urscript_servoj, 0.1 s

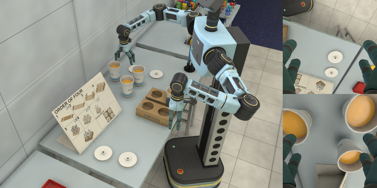R joints 81 56 -90 91 -95 83 70, 507 -293 219, -1 1 -100, -83 56 2, 104, tips 19 -60 131, 19 60 131, -19 61 131, -19 -60 131. L joints 122 104 -109 130 -88 104 103, 319 399 335, 0 0 -100, 25 97 0, 104, tips 19 60 131, 19 -60 131, -19 -60 131, -19 60 131. Torso joints 843. Base. Camera 602 1322 1325, -10 -74 -66, -99 13 0
servoj([1.4055, 0.9714, -1.5636, 1.5828, -1.6525, 1.4483, 1.2155]) # right
rq_move(18) # right
set_thumb([0.019, -0.060, 0.131]) # right
set_index([0.019, 0.060, 0.131]) # right
set_middle([-0.019, 0.061, 0.131]) # right
set_ring([-0.019, -0.060, 0.131]) # right
servoj([2.1339, 1.8159, -1.9078, 2.2648, -1.5363, 1.8118, 1.7911]) # left
rq_move(18) # left
set_thumb([0.019, 0.060, 0.131]) # left
set_index([0.019, -0.060, 0.131]) # left
set_middle([-0.019, -0.060, 0.131]) # left
set_ring([-0.019, 0.060, 0.131]) # left
set_torso([0.843])
set_base([0.000, 0.000, 0.0000])

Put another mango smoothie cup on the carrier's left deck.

servoj([1.4170, 0.8580, -1.5478, 1.2259, -1.6343, 1.4500, 0.9717]) # right
rq_move(17) # right
set_thumb([0.019, -0.061, 0.131]) # right
set_middle([-0.019, 0.060, 0.131]) # right
servoj([2.1342, 1.8151, -1.9076, 2.2639, -1.5353, 1.8129, 1.7909]) # left
rq_move(19) # left
set_base([0.000, 0.000, 0.0001])
